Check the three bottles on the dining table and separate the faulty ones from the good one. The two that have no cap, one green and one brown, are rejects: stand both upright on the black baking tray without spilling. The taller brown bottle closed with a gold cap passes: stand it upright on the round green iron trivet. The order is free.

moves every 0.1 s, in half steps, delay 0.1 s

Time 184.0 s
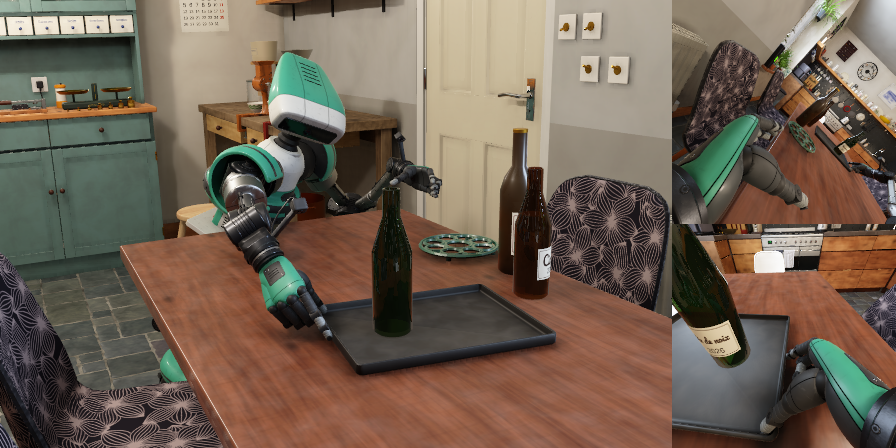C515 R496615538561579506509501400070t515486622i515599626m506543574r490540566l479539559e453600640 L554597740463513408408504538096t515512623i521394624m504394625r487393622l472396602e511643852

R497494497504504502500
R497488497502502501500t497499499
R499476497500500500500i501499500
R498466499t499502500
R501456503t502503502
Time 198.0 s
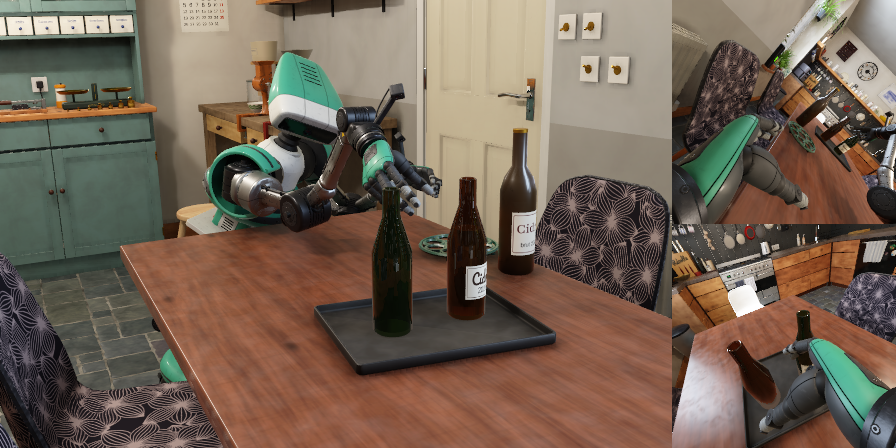C515 R538568564569569477465504406096t515488623i524606624m506607625r490541566l479539559e483593653 L554597740463513408408504538096t515512623i521394624m504394625r487393622l472396602e511643852

R492500503
hold
hold
R500498500
hold
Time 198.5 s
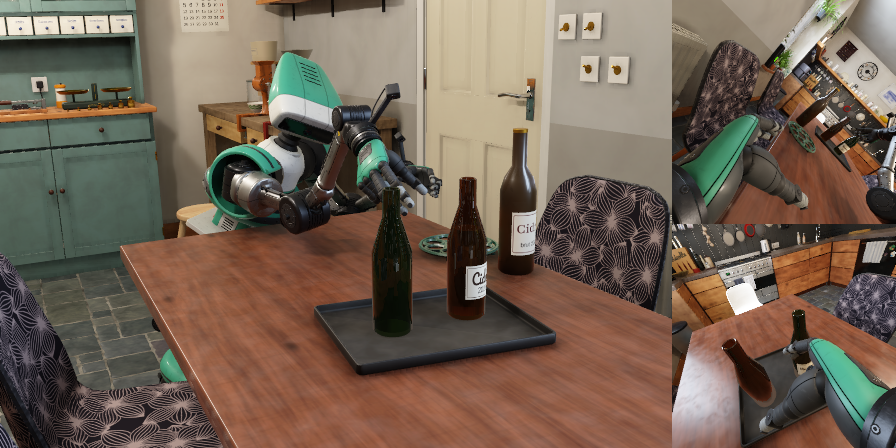C515 R537568564568570478466504406096t515488623i524606624m506607625r490541566l479539559e483594652 L554597740463513408408504538096t515512623i521394624m504394625r487393622l472396602e511643852

R500500500
R500502500 L499494502
Re493498501 L497488501e497488501
R500500500e490494502 L497482501e495480502
Re491490507 L497478501e493474501
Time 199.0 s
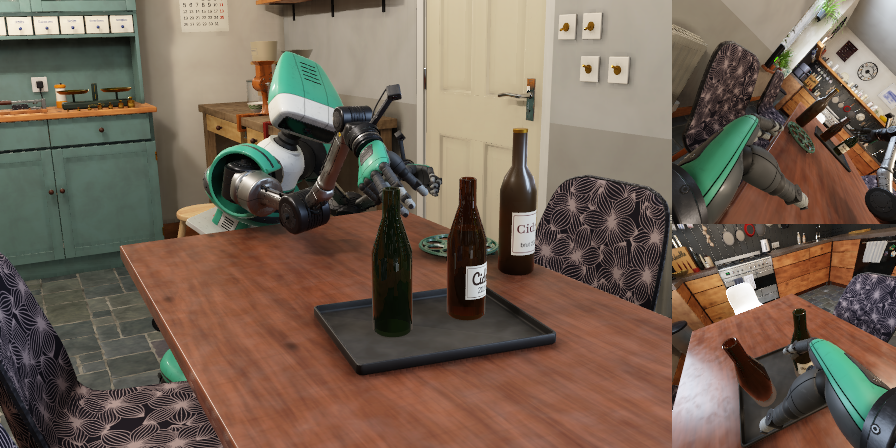C515 R537568564568570478466504406096t515488623i524606624m506607625r490541566l479539559e482594652 L554595740463513408408504538096t515512623i521394624m504394625r487393622l472396602e511642852

Re491492507 L500480500e493472501
R502504501e490488509 L500474500e490468502
Re487486510 L497470501e488464502
Re484482511 L497466501e488458502
Re484478513 L498464499498500499500e488454503
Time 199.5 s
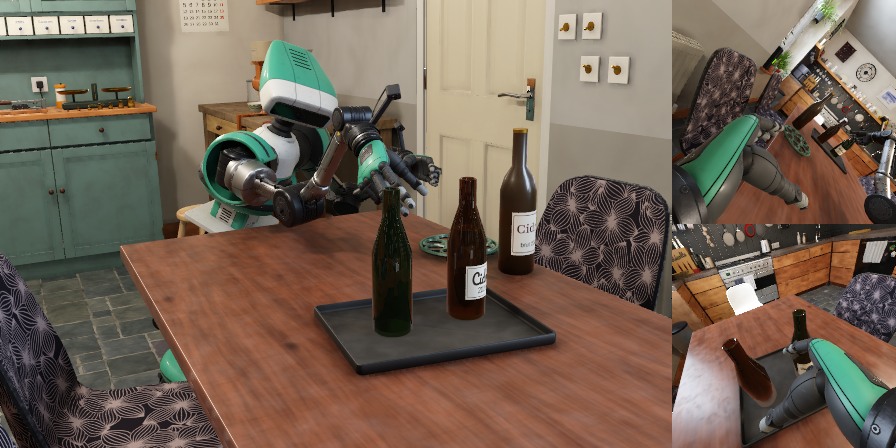C515 R537568564568570478465504406096t515488623i524606624m506607625r490541566l479539559e479591654 L553588740463512408408504538096t515512623i521394624m504394625r487393622l472396602e509633852

Re483476514 L500462500e486452503
R500504500e483474514 L499462502e487450501
Re481472514 L499460502e487448499
Re480470515 L500458500e489446500
R499500502e480468515 L500456500e490446498
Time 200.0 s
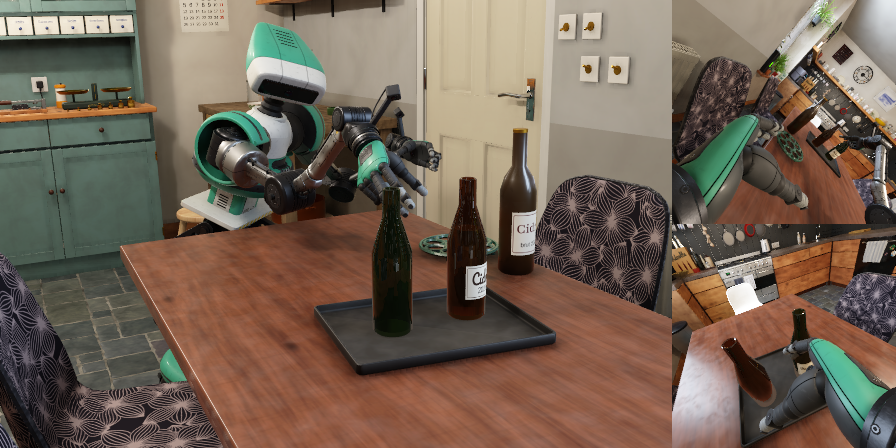C515 R537568564568570478465504406096t515488623i524606624m506607625r490541566l479539559e474584657 L553577740462512408408504538096t515512623i521394624m504394625r487393622l472396602e505620852

Re481466514 L500456500e490446498
R499502502e481464514 L500456500e490448498
Re481464514 L500454500e490448498
Re482462512 L499454502e490448498
Re482460512 L499456502e490448498
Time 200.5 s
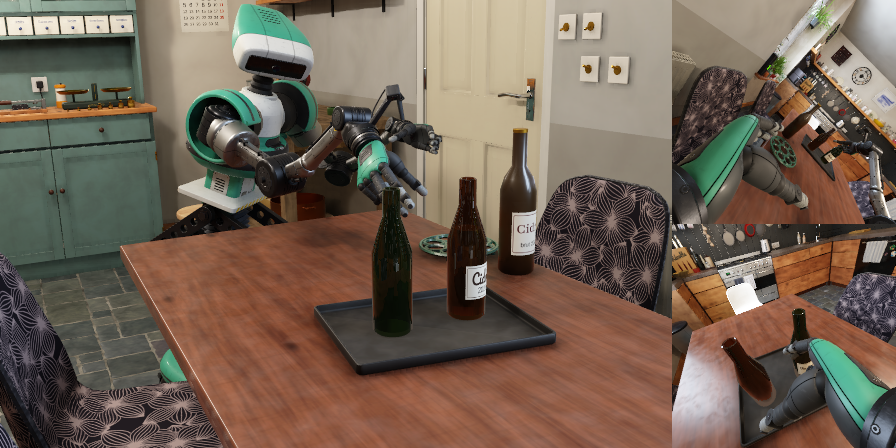C515 R537568564568570478465504406096t515488623i524606624m506607625r490541566l479539559e469575661 L553565740462512408408504538096t515512623i521394624m504394625r487393622l472396602e503606851

R497500501e484458511 L500458500e490450498
Re484458511 L500460500e491450496
Re485456509 L500462500e488452497
R500500500e485454509 L502464501e488452497
Re486452507 L502466501e488454497
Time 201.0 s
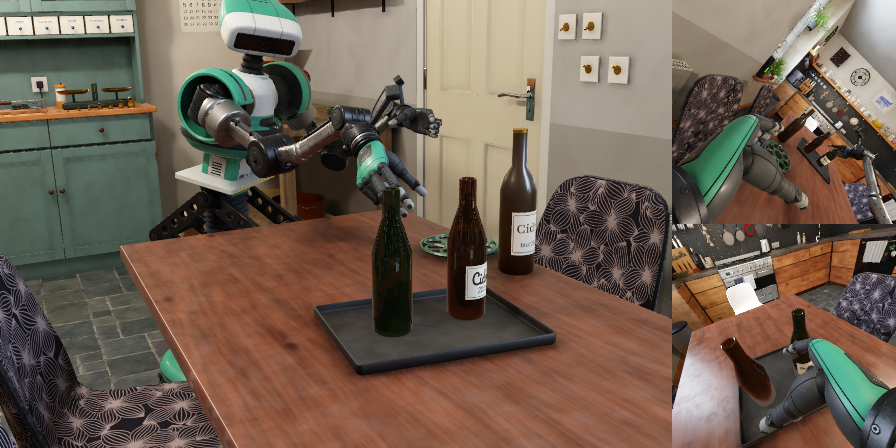C515 R537568564568570478465504406096t515488623i524606624m506607625r490541566l479539559e465564664 L553555740462512408408504538096t515512623i521394624m504394625r487393622l472396602e500593850

R499498502e486452507 L500470500502500501500e486456496
Re489456506 L500474500e489462495
R497498501e492464503 L500476500e493470497
Re493474501 L500480500e494478498
Re496478500 L500482500e496482498
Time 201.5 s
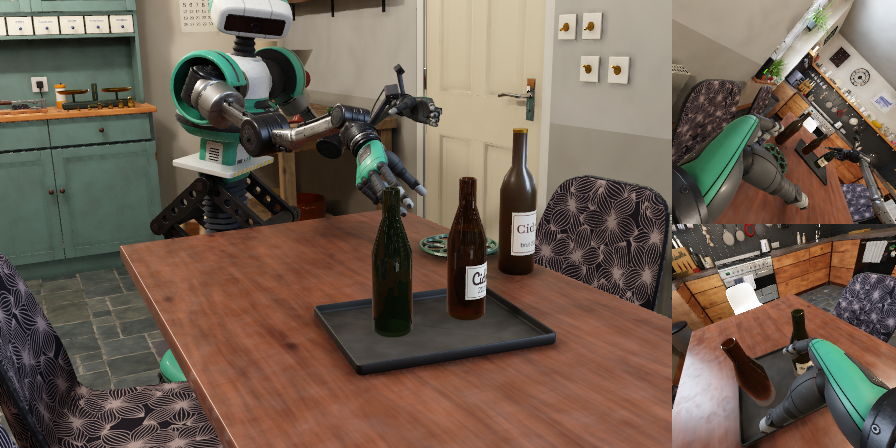C515 R537568565568570478465504406096t515488623i524606624m506607625r490541566l479539559e461552665 L554547740462512408408504538096t515512623i521394624m504394625r487393622l472396602e497582849

L500486500e496486498
R500494500 L500490500e499492497
R500494500 Le499496497
L500498500
hold
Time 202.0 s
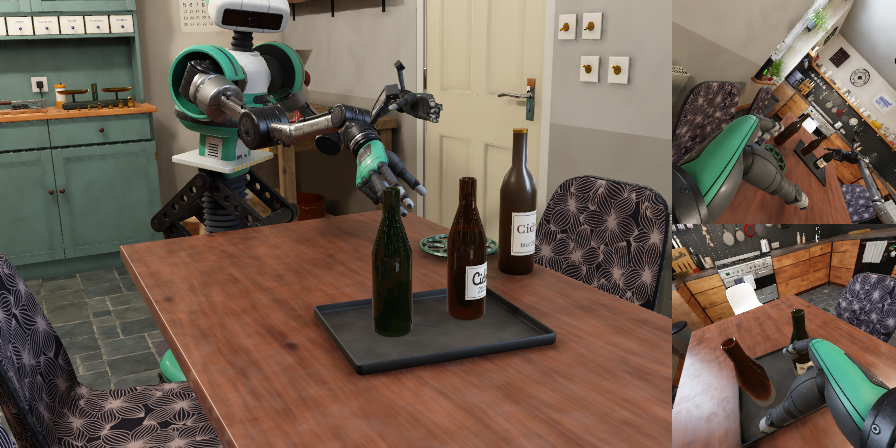C515 R537568564568570478465504406096t515488623i524606624m506607625r490541566l479539559e461547666 L554544740462512408408504538096t515512623i521394624m504394625r487393622l472396602e496579849

hold
hold
R495510502t500502501i500495501m500497500
R491528505t500507501i500492501m500492500
R488550508500498500500t500510501i500492501m500489500 L500498500
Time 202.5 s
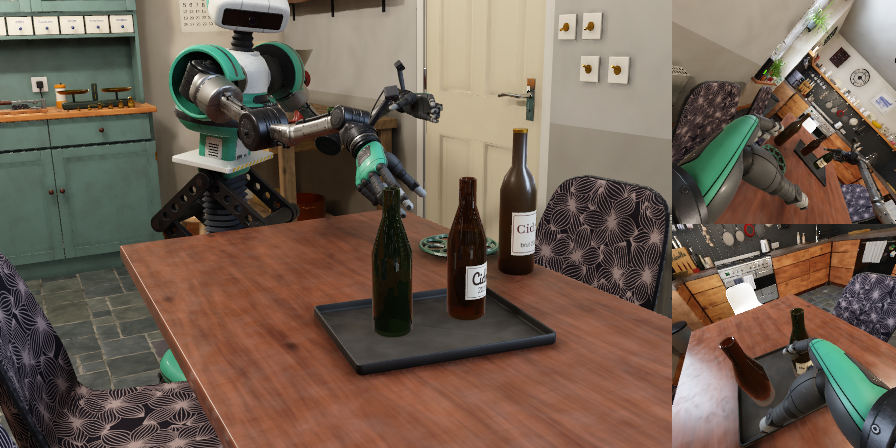C515 R536570565568570477465504406096t515489623i524603625m506605625r490541566l479539559e460548666 L554544740462512408408504538096t515512623i521394624m504394625r487393622l472396602e496579849

R483566510t500507501i500494500m500494500
R477582512t500510501i500494500m500495500
R475594513502500501500i500492500m500493500
R477598512m500488500
R481598509t499504498i500494500m500495500
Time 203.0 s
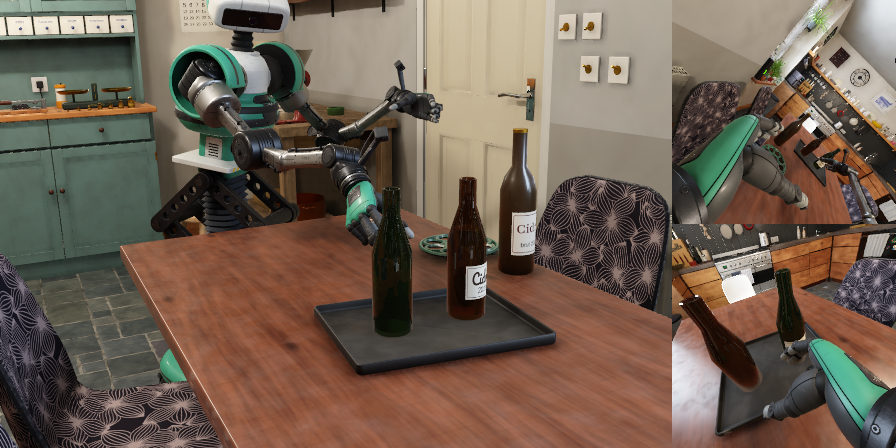C515 R531591567568570478466504406073t516503626i524590625m506592625r490541566l479539559e455560669 L554544740462512408408504538096t515512623i521394624m504394625r487393622l472396602e496579848

R487592505t499506499i500495500m500495500
R492580503t500502500
R497558503t501514500i499490500m500490499r500500498l500500498
R497540503499500502500t500502500i500498500m500499500r500500501l501500500
R493520506t500512499i500495500m500495499r500500499l501500499
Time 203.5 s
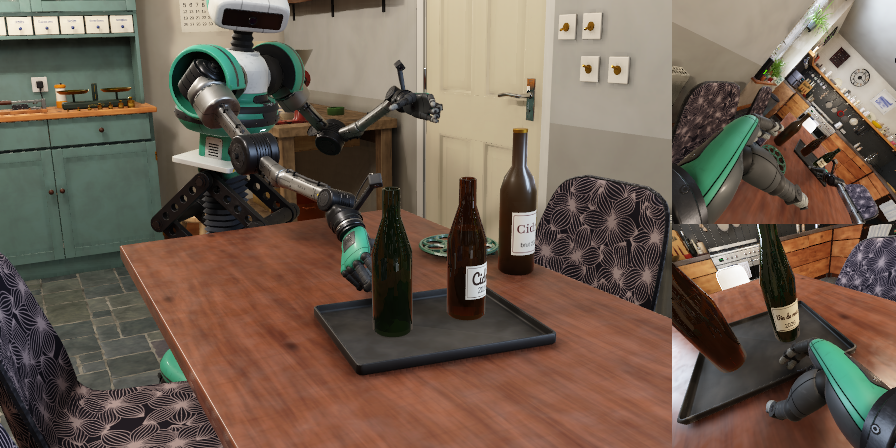C515 R529612569568570478466504406053t515513625i523580625m506581625r490541565l478539558e454563669 L554544740462512408408504538096t515512623i521394624m504394625r487393622l472396602e496579849

R489506510t500495499i500505500m500504500r500500501l500500501
R483502519503502503500t500495500i500504500l500500501
R479500524504502506500t500493500m500504501
R472500529504502506500
R464500537504502506500m499495500
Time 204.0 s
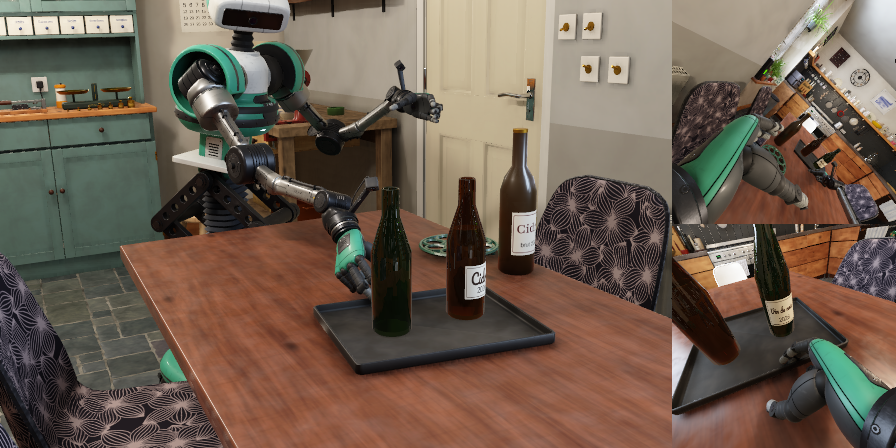C515 R526613572566572478465504406062t515510624i523584625m508590626r490541566l479539559e450569673 L554544740462512408408504538096t515512623i521394624m504394625r487393622l472396602e496579849

R457500545505502509500m498493499
R453500547505502509500m497492499
R451500548504502506500m497491498
R450500550504504506500m497491498
R450500550
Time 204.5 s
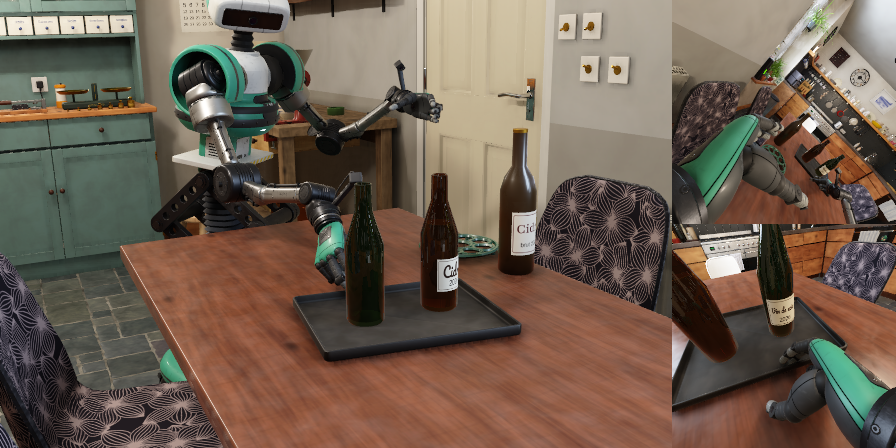C515 R514613584561577480464504407062t515509624i524584625m507587625r490541566l479539560e440583682 L554544740462512408408504538096t515512623i521394624m504394625r487393622l472396602e496579848

R450500550502504501500m498492499
R449500552m498493499
R447500551502504501500e449528541
R450500550502504501500e436522527
R452502551502504501500e434516526
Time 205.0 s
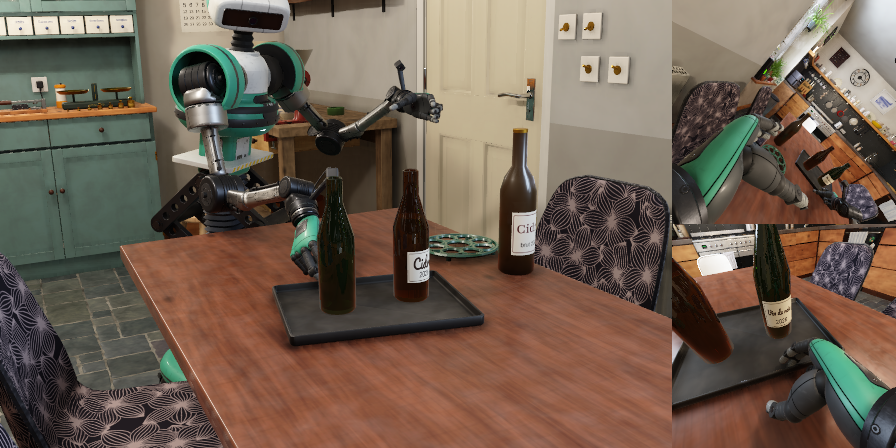C515 R500613596559577478461504408060t515509624i524584625m506584625r490541566l479539560e428592694 L554544740462512408408504538096t515512623i521394624m504394625r487393622l472396602e496579848

R450502550e437514529
R450502550503504499500e432508525
R450502550e435506529
R449500552502504501500e433500528
R449502552502504501500e431496524
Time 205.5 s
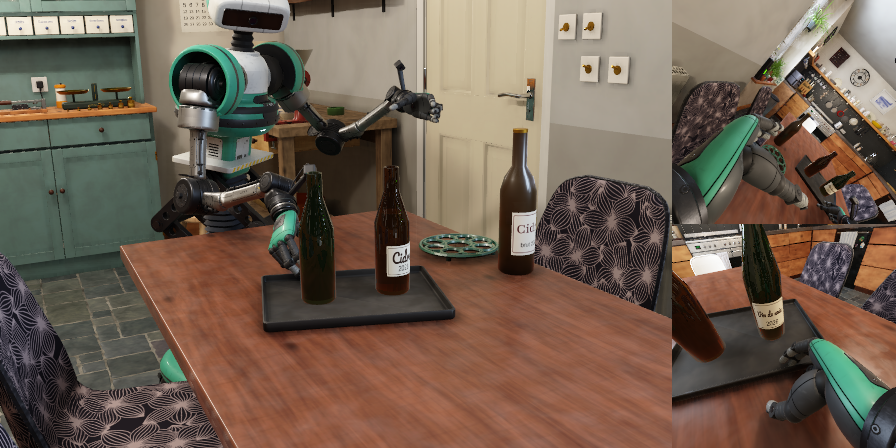C515 R488613609559577477459504409060t515509624i524584625m506584625r490541566l479539560e411595701 L554544740462512408408504538096t515512623i521394624m504394625r487393622l472396602e496579848

R450502550502504501500e435494529
R450502550e432488525
R452502551502504501500m499495500e431484523
R453502549e429478517
R453502547503504499500e437476521
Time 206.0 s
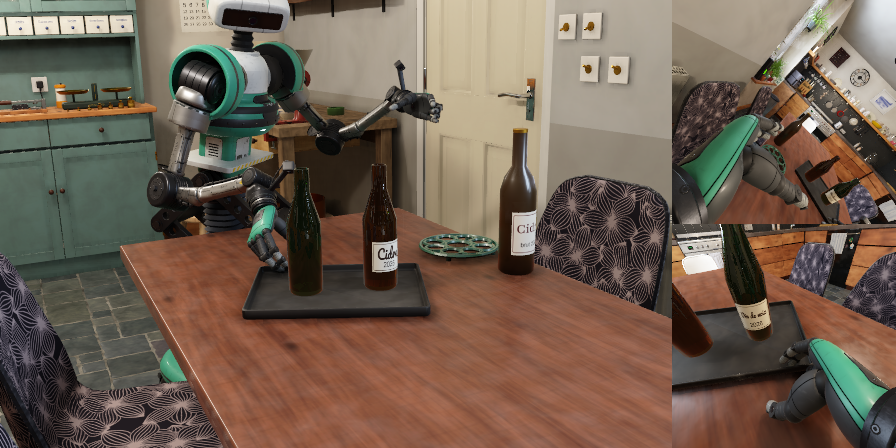C515 R475613622558577475456503410061t515509624i524584625m506584625r490541566l479539560e392592707 L554544740462512408408504538096t515512623i521394624m504394625r487393622l472396602e496579848

R458502543e449480528
R464502539e456478522
R469502532502504501500m498494499e457476510
R473502527e466480509
R478502521m498496498
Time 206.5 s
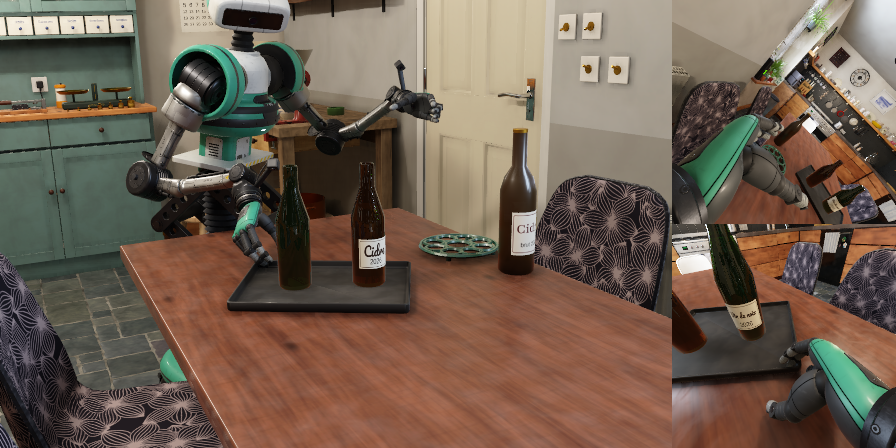C515 R466613631558577474455504411060t515509624i524584625m507583626r490541566l479539560e378586712 L554544740462512408408504538096t515512623i521394624m504394625r487393622l472396602e496579849

R485502515
R490502509
hold
hold
Rm498497499
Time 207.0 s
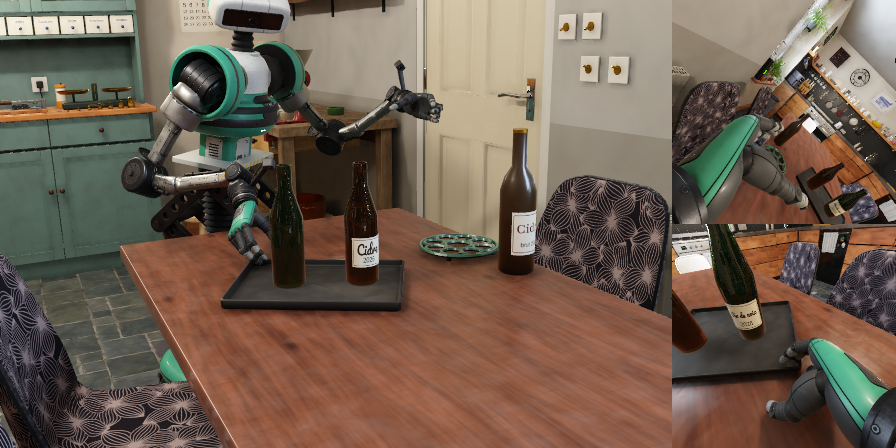C515 R463613634558577474455504411060t515509624i524584625m507583625r490541566l479539560e374584715 L554544740462512408408504538096t515512623i521394624m504394625r487393622l472396602e496579848

R497500501
R497488501m497497499
R498474499
R507458499500500500500m498497499
R524448495497498501500t500503500i500497500m501499500e516506468
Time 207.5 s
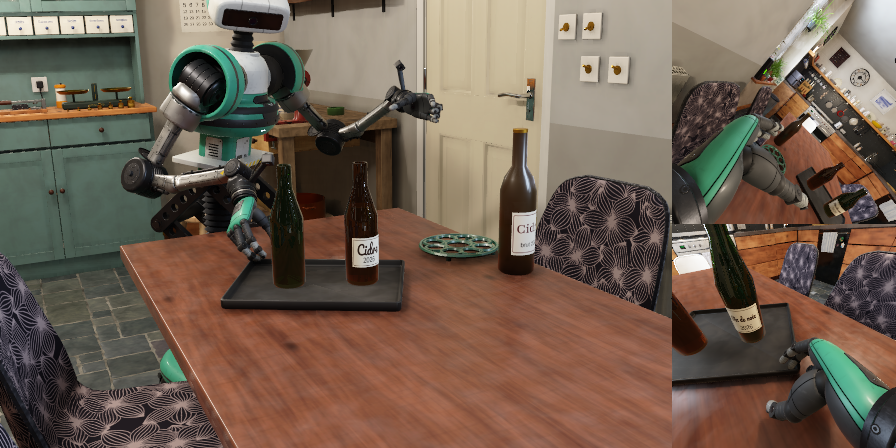C515 R463610634558578474454504411060t515509624i524584625m504583625r490541566l479539560e374584714 L554544740462512408408504538096t515512623i521394624m504394625r487393622l472396602e496579848

R553462488494492504500t500505500i500498500m502500500e534514447
R580482480491488507500t500513499i500494500m502496500r500500498l500500498e553520438
R595498478488486508500t500504500i500496500m501496500r500499500l500500501e566520437
R598500479486486507500t500504500i500495500m501496501r500500501l500500501e568516442
R599502484486484507500t500502501i500495500m500496501l500500501e569512447
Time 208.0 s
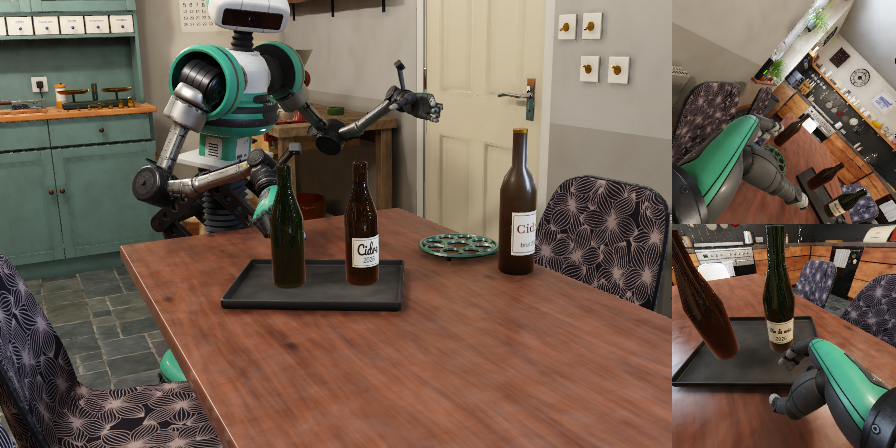C515 R481604630556578473463495407046t515518624i523579625m506578625r490540565l479539559e385588701 L554544740462512408408504538096t515512623i521394624m504394625r487393622l472396602e496579849

R599500484486484507500i500495500m500496500e572508450
R599500482486484507500t500503500i500495500m500495500e574504456
R600502480488484508500t500504500i500495500m500495500e576500461
R599502482488484508500t500504500i500496500m500495500e576496465
R597504483487484505500t500509498i500496499m500496499r500500499l500500499e574492471
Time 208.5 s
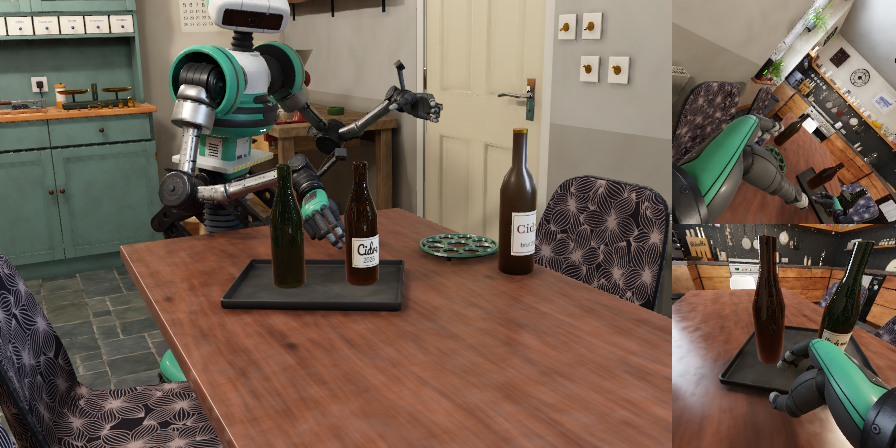C515 R508604625554579471477482405035t515522625i523571625m506572625r490540566l479539560e405590689 L554544740462512408408504538096t515512623i521394624m504394625r487393622l472396602e496579849

R588514483489486506500t500501500i500499500m500499500r499500500l501500500
R574524486491488505500t500506499i500497500m500497500r500500499l500500499
R549536493495492502500t501511497i499494499m500494498r500500497l500500498
R523544497496496500500t500498500i500501500m500501500r500500501l500500501
R506538501498498499500r500500501l500500501
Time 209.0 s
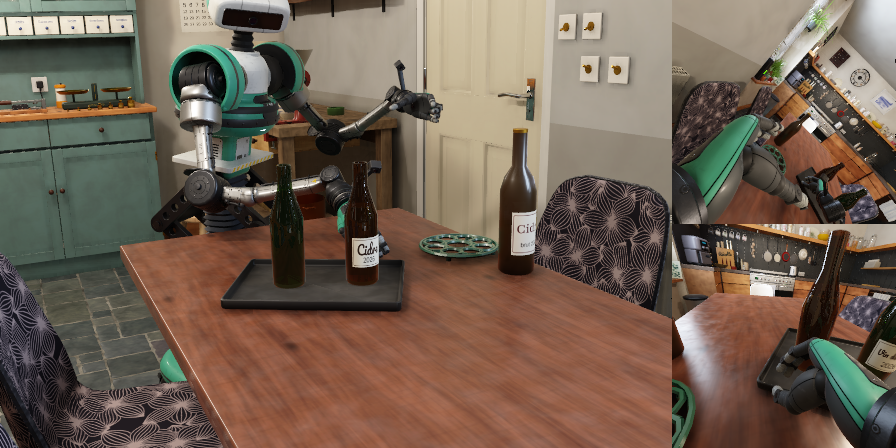C515 R526610621553579470487473405018t516533622i523565624m506565624r490540564l478539558e422588684 L554544740462512408408504538096t515512623i521394624m504394625r487393622l472396602e496579849

R501526503i501504501
R499514502m500501501
hold
hold
Rt499501501i500497500m500497500
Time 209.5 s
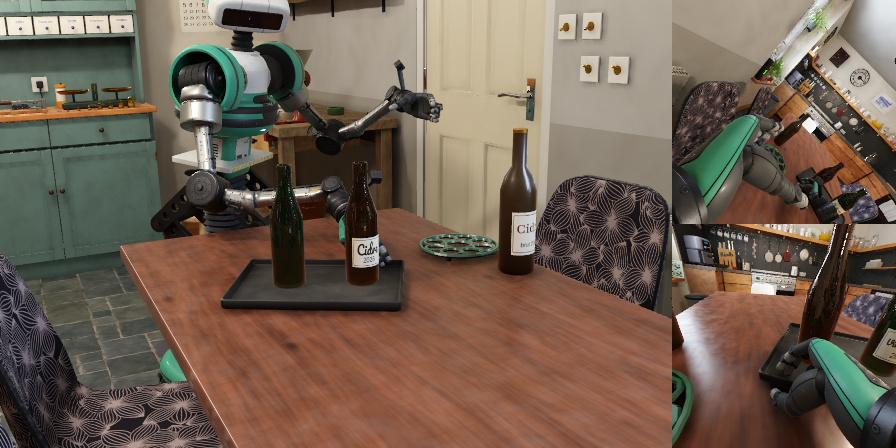C515 R527615621554579470488472405029t516526624i524569625m506570626r490540566l478539560e422589686 L554544740462512408408504538096t515512623i521394624m504394625r487393622l472396602e496579849

Rt499503501i500495500m500494500
Ri500495500
Rt499504500i500495500m500494500
Rt499504500i500495500m500494500
Rt499504500i500495500m500494500
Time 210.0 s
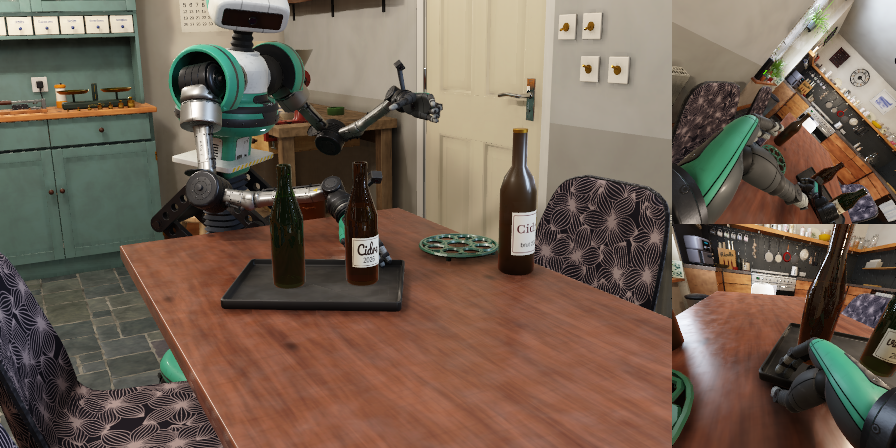C515 R527615621554579470488472405020t516529625i524564625m506564626r490540566l478539560e422589686 L554544740462512408408504538096t515512623i521394624m504394625r487393622l472396602e496579849

Rt499505500i500494500m500493499
Rt500505500i500494500m500492499
Rt500505500i500494500m500492499
Rt500505500i500499500m499493499
Rt500505500m499492499
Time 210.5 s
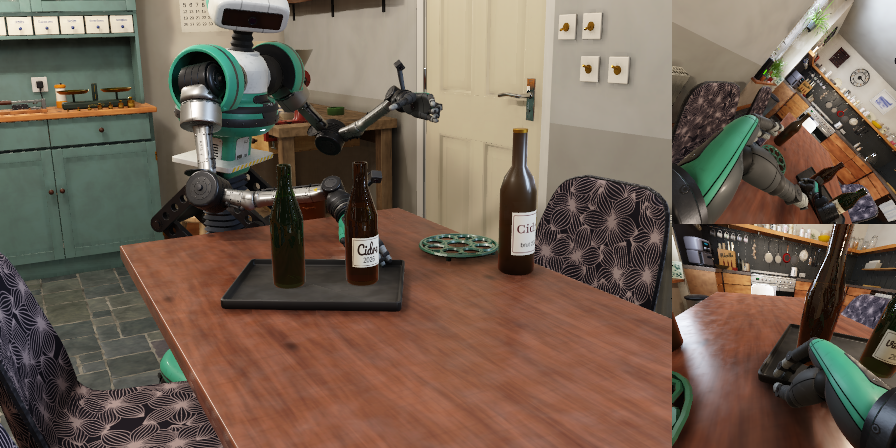C515 R526614621554579470487472405005t515537625i524556626m507558627r490540566l478539560e422589685 L554544740462512408408504538096t515512623i521394624m504394625r487393622l472396602e496579848

hold
Rt501513495i498491497m499491495r500500499l501500499
Rt503525488i496484494m498486491r500500497l501500497
Rt505534481i495480491m498481488
Rt505532482m499483490r500500497l501500497
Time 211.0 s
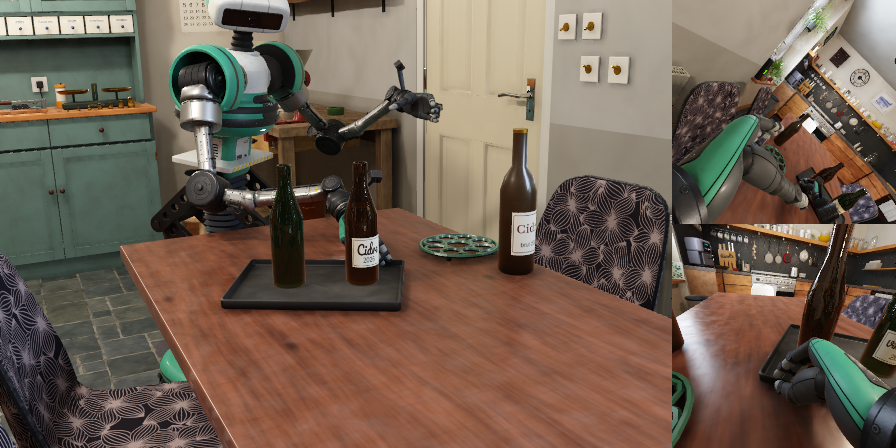C515 R527614621554579470487472405000t514541624i523554625m505554625r490540564l479539558e422589685 L554544740462512408408504538096t515512623i521394624m504394625r487393622l472396602e496579849

Ri496484493m500482490r500500497l501500497
Rt505532483i493487494
Rr500500497l500500498
Ri492487493r500500497l500500498
R495508502501498503500t506531483i495484492m500481489
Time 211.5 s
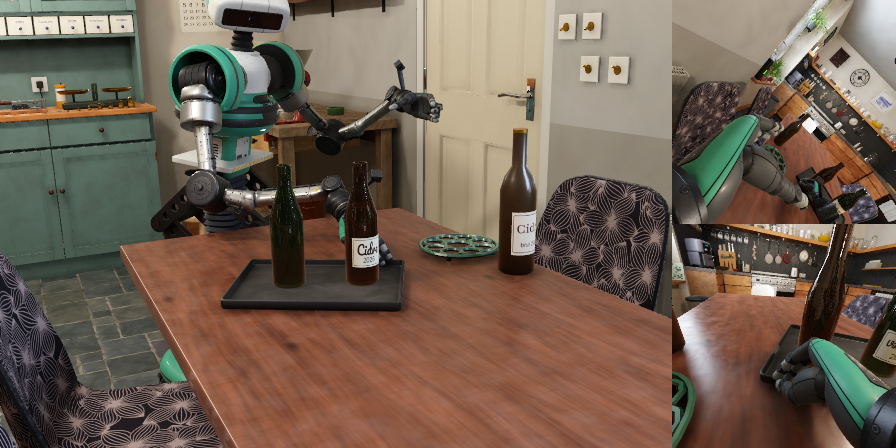C515 R527614621554578470487472405000t514542623i523552625m505555626r490540560l479539554e422589686 L554544740462512408408504538096t515512623i521394624m504394625r487393622l472396602e496579849

R489510506501496503500
R483512510503494503500m500480488r499501498l500501499
R478510515503490503500
R472508520502488501500e457496493
R469508521502488501500t501530483r500501499l500501499
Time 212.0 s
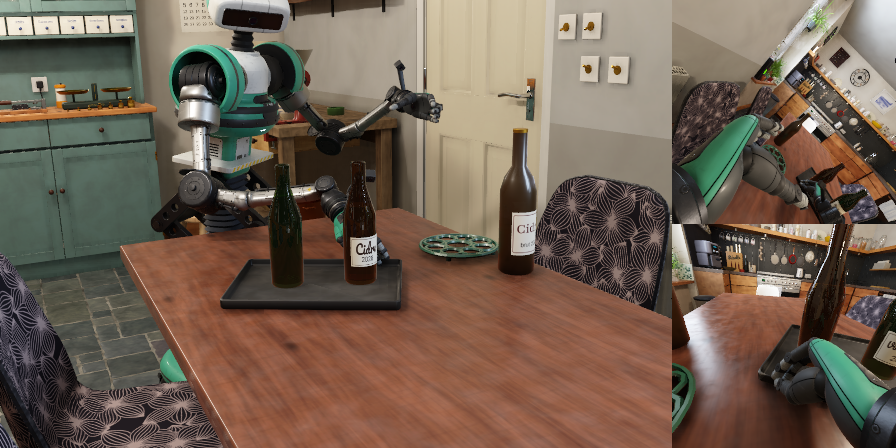C515 R525614623555578472492472404000t517543623i527551625m506555626r490541557l479540552e418589685 L554544740462512408408504538096t515512623i521394624m504394625r487393622l472396602e496579848

R468508523503486503500
R466508522503486503500
R466508524501486503500r500502499l500501499
R466508522501486503500
R466508522503486503500
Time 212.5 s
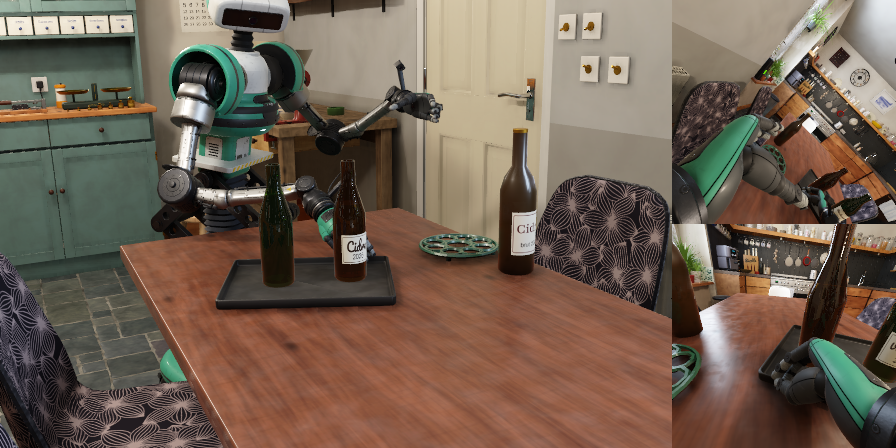C515 R517614629559578479504471404000t517543623i527551625m506554626r490542556l478542551e405587684 L554544740462512408408504538096t515512623i521394624m504394625r487393622l472396602e496579849

R467508521503486503500
R471510518502488501500e458482491
R476510516502490501500e465484491
R479508513503492503500t500529484i492483492m499482489
R484508511503494503500
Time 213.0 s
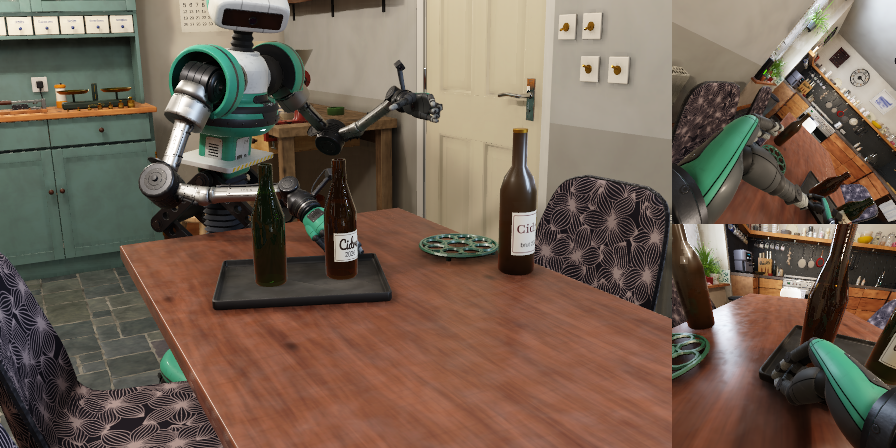C515 R511614633561578485514471405000t518543623i527551625m506554626r490543556l478542550e394584682 L554544740462512408408504538096t515512623i521394624m504394625r487393622l472396602e496579848

R488508508501496503500
R491510505
Rt500529484i493482490
hold
hold
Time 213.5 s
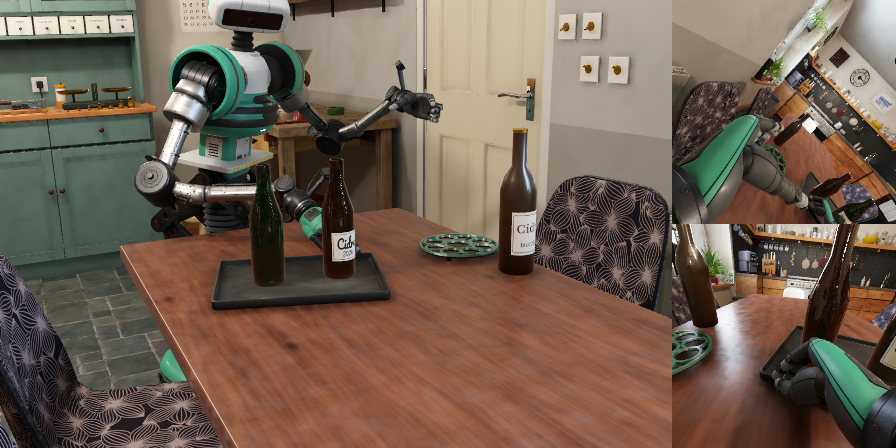C515 R509613634561578487517471406000t516543623i524552625m506554626r490543556l478542550e392583682 L554544740462512408408504538096t515512623i521394624m504394625r487393622l472396602e496579848

R491510505503498503500
R485510509
R480510511503496503500t500528485
R477510514503494503500
R475510518501492503500
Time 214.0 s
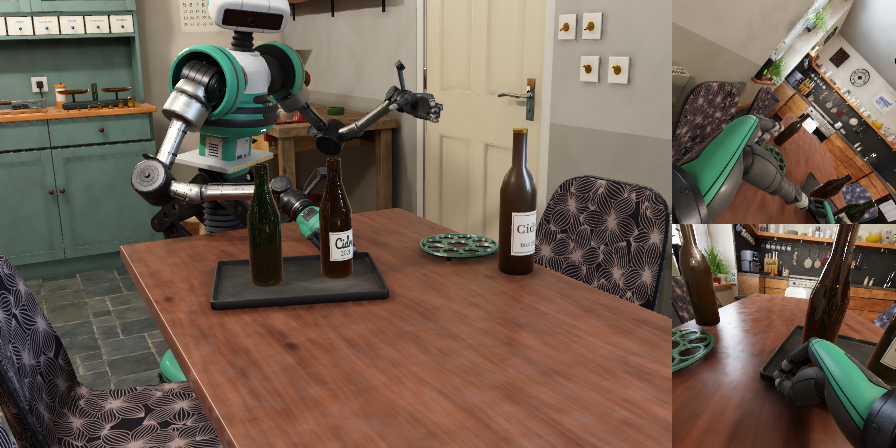C515 R507613636562578489519472406000t516543623i523553625m506555626r490543556l478542550e389582682 L554544740462512408408504538096t515512623i521394624m504394625r487393622l472396602e496579848

R472510519501492503500
R472512520503492503500
R472512520502492505500
R472512519503492503500
R476512516503492503500
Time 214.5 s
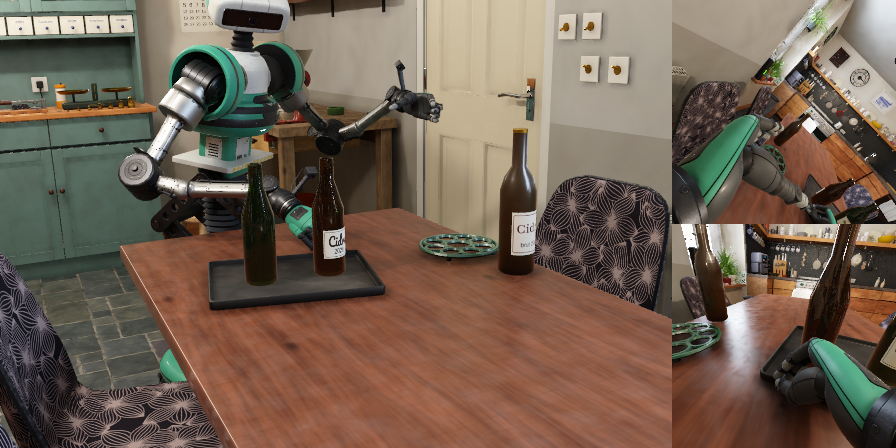C515 R502613640562578492525471408000t516543623i523553625m506555626r490543556l478542550e382578683 L554544740462512408408504538096t515512623i521394624m504394625r487393622l472396602e496579848

R481512514t499528485m499481488
R484512511500496504500
R488512508
hold
R494512504503500503500
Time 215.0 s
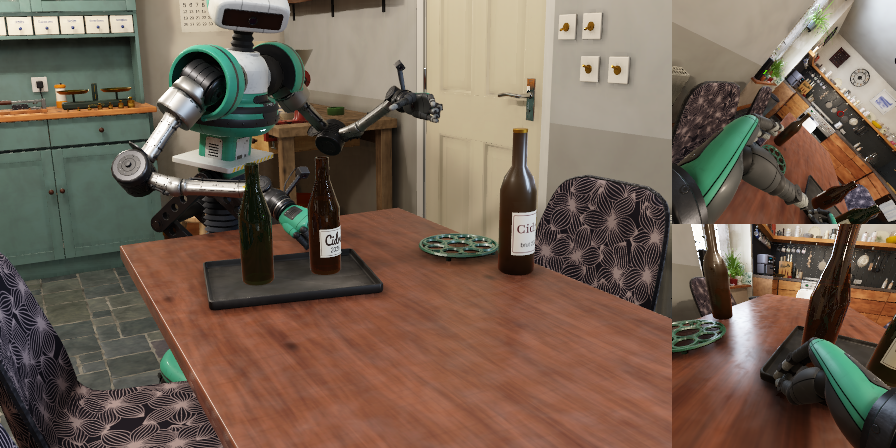C515 R499613642562578495529471409000t515543623i523553625m506555626r490543556l478542550e378576684 L554544740462512408408504538096t515512623i521394624m504394625r487393622l472396602e496579848

hold
R500500500500500500500t498527485
hold
hold
R497500501
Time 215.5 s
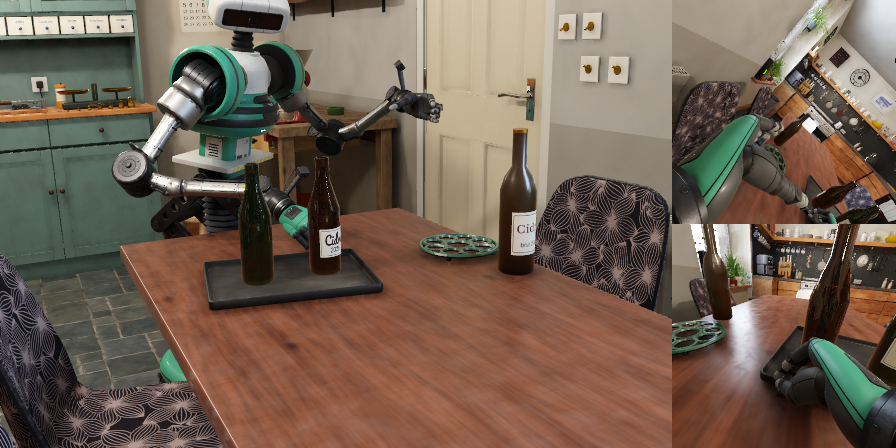C515 R499613642563578495529471409000t515543623i523552625m506554626r490543556l478542550e378576684 L554544740462512408408504538096t515512623i521394624m504394625r487393622l472396602e496579848

R500498500500500500500
hold
hold
Rm499482490
Rt499527486i497483491m499483490
